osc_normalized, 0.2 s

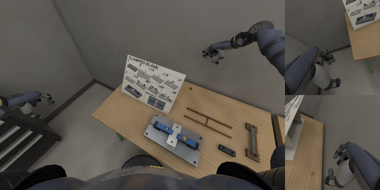R 650 -409 305, 0 2 -100, 83 56 1, 19, tips 17 23 106, 17 71 108, 6 43 75, -10 40 66, -21 39 60. L 351 429 272, 0 0 -100, -98 18 0, 49, tips 15 -15 124, 24 -78 125, 6 -79 125, -10 -40 66, -21 -39 60. Base. Camera 124 -1 681, 59 -1 -80, -1 -100 0

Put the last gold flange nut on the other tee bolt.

[0.108, -0.146, -0.188, -0.014, 0.007, -0.324, 0.61, 0.000, 0.000, 0.000, 0.000, 0.000, 0.000, 0.000, 0.000, 0.000, 0.000, 0.000, 0.000, 0.000, 0.000, 0.000, 0.000, 0.000, 0.000, 0.000, 0.000, 0.000, -0.02, 0.000, 0.000, 0.000, 0.000, 0.000, 0.000, 0.000, 0.000, 0.000, 0.000, 0.000, 0.000, 0.000, 0.000, 0.000, 0.000, 0.000, 0.000]
